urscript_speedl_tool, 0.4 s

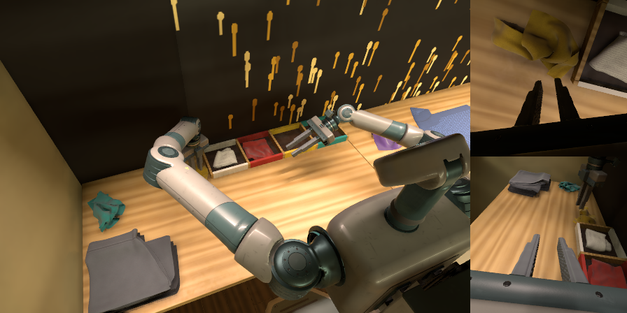R 230 881 854, -82 47 -33, -37 0 93, 34. L -180 1001 853, 0 100 0, 73 0 69, 24. Base. Camera 1097, -1 73 68, 100 1 0

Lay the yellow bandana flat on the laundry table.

speedl(in_tool([0.000, 0.000, 0.000, 0.00, 0.00, 0.00]), a=5) # right
rq_move(186) # right
speedl(in_tool([0.006, 0.007, 0.049, 0.00, 0.00, 0.01]), a=5) # left
rq_move(207) # left
set_base([0.000, 0.000, 0.000])
